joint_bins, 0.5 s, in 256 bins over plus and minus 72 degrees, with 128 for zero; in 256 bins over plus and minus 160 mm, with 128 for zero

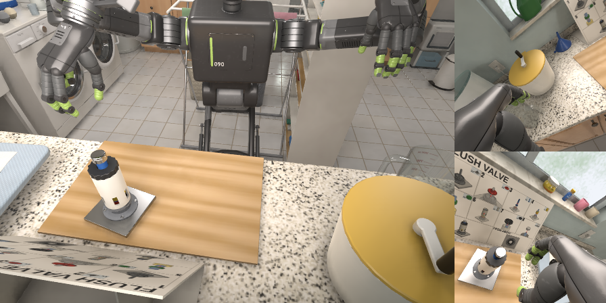R joints 129 41 -92 82 -104 98 -114, 581 -276 272, 0 0 -100, 86 -50 0, 46, tips 15 16 124, 24 77 126, 7 77 125, -10 40 66, -21 39 60. L joints 124 64 -65 106 -90 106 -139, 430 319 306, 0 0 -100, -100 0 0, 96, tips 15 12 123, 21 -106 124, 4 -106 125, -13 -107 122, -28 -104 102. Torso joints 205. Camera 1012 11 555, -73 -1 -68, -3 100 1

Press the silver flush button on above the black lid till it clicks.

done
